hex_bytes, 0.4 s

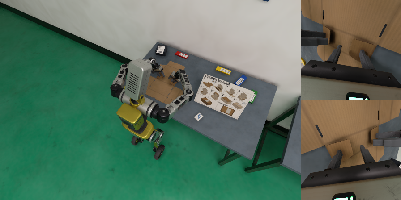R 89 1418 1022, -42 87 26, -73 -50 46, 55. L -10 1419 1085, 42 87 -26, -74 50 46, 56. Base. Camera 1459, -8 87 49, 100 9 0

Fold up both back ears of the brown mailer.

8147F25A791A8018047EB8198115A06EF8037FC7E1800800800
